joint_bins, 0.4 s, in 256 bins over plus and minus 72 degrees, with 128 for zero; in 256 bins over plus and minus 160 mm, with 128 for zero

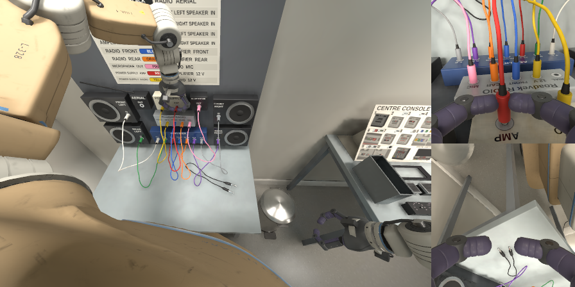R joints 73 59 -99 121 -48 -12 -22, 314 -218 171, 12 42 -90, -96 27 0, 20, tips 0 -19 130, 0 18 131. L joints 117 33 -132 76 -72 21 62, 467 403 316, 4 12 -99, -41 91 9, 7, tips 0 12 130, 0 -11 129. Torso joints 589. Base. Head 26 50. Camera 86 33 714, 57 28 -77, 43 -90 0

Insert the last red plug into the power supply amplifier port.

128 128 128 127 128 128 128 41 128 128 128 128 128 128 126 125 126 120 129 131 124 0 128 124 125 128 134 124 128 128 128 128 128 128
